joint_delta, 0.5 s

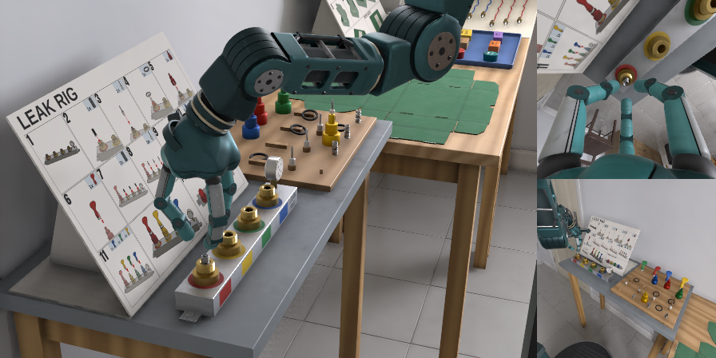R joints -41 19 83 -26 -71 -139, 457 268 92, 0 0 -100, -100 -3 0, 26, tips 0 -21 152, 19 11 153, -18 11 152. Torso joints 842. Base. Camera 262 1167 605, 11 -90 -43, -99 -12 0

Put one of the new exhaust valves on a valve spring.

R501501515503486491501t500500500i500500500m500500500 B500500500
